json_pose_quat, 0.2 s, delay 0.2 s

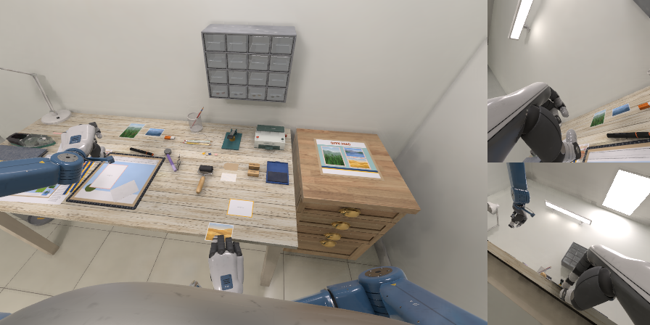R 442 154 758, 86 30 -43, 40 13 91, 0, tips 22 53 177, 23 75 179, 9 61 105, -14 57 94, -30 56 84. L 732 721 940, 59 30 -75, -67 -34 -66, 18, tips 24 -39 155, 24 -95 156, 9 -62 105, -14 -57 94, -30 -55 85. Camera 136 15 1496, 71 9 -70, 13 -99 0
{"right": {"position": [0.442, 0.154, 0.758], "rotation": [0.310, 0.491, 0.686, 0.437], "gripper": 0.000, "thumb": [0.022, 0.053, 0.177], "index": [0.023, 0.075, 0.179], "middle": [0.009, 0.061, 0.105], "ring": [-0.014, 0.057, 0.094], "little": [-0.030, 0.056, 0.084]}, "left": {"position": [0.732, 0.721, 0.940], "rotation": [0.303, -0.796, 0.490, -0.185], "gripper": 0.018, "thumb": [0.024, -0.039, 0.155], "index": [0.024, -0.095, 0.156], "middle": [0.009, -0.062, 0.105], "ring": [-0.014, -0.057, 0.094], "little": [-0.030, -0.055, 0.085]}}

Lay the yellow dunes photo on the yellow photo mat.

{"right": {"position": [0.442, 0.154, 0.761], "thumb": [0.022, 0.064, 0.174], "index": [0.025, 0.061, 0.174], "middle": [0.009, 0.060, 0.100], "ring": [-0.014, 0.057, 0.090], "little": [-0.029, 0.056, 0.080]}, "left": {"position": [0.732, 0.722, 0.940], "thumb": [0.024, -0.038, 0.154], "index": [0.024, -0.094, 0.156], "middle": [0.009, -0.062, 0.106]}}
